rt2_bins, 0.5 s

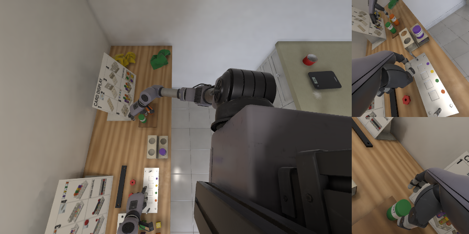R 455 -329 1002, -1 1 -100, 88 48 0, 71, tips 15 4 124, 24 89 125, 5 90 125, -11 40 66, -27 37 59. L 313 151 1036, -5 20 -98, -25 94 21, 0, tips 33 -78 95, 26 -110 121, 5 -40 64, -11 -37 59, -27 -36 54. Base. Camera 168 -54 1854, 5 -34 -94, -99 -14 0

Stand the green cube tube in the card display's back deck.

0 133 122 125 128 127 127 64 128 128 128 128 128 128 128 128 128 128 128 128 128 128 128 128 128 128 128 128 128 255 128 128 128 128 128 128 128 128 128 128 128 128 128 128 128 128 128 128
